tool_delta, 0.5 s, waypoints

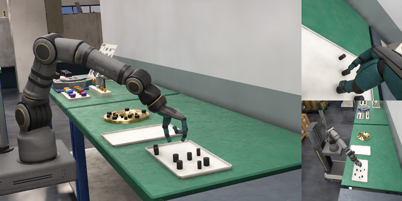R 59 371 1191, 0 100 1, 100 0 -3, 17, tips 12 19 105, 13 60 105, 6 37 62. Base. Camera 441, -1 20 98, 100 5 0

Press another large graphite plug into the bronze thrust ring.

R471493511500500504501t500500500i500500501m500500500
